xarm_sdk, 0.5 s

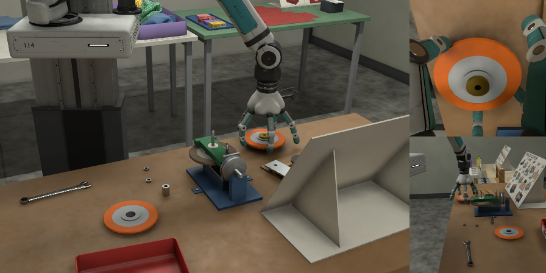R 169 596 25, 0 1 -100, 86 -51 0, 117, tips 0 -68 147, 89 -29 145, 39 54 147, -39 53 147, -92 -30 145. Camera 1439 381 664, -89 3 -45, 3 100 1
arm.set_servo_cartesian([168.6, 595.7, 25.2, -179.9, -0.3, 59.5])
arm.set_gripper_position(630)
arm.move_thumb(0.0, -67.5, 147.0)
arm.move_index(89.3, -29.1, 144.7)
arm.move_middle(38.9, 53.5, 146.8)
arm.move_ring(-39.0, 53.4, 146.7)
arm.move_little(-91.5, -30.2, 144.6)

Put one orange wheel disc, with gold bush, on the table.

arm.set_servo_cartesian([168.9, 595.8, 17.9, -179.9, -0.3, 59.5])
arm.set_gripper_position(550)
arm.move_thumb(0.0, -52.5, 146.5)
arm.move_index(89.3, -29.2, 144.6)
arm.move_middle(30.5, 42.0, 146.6)
arm.move_ring(-30.0, 41.8, 146.6)
arm.move_little(-91.4, -30.3, 144.6)
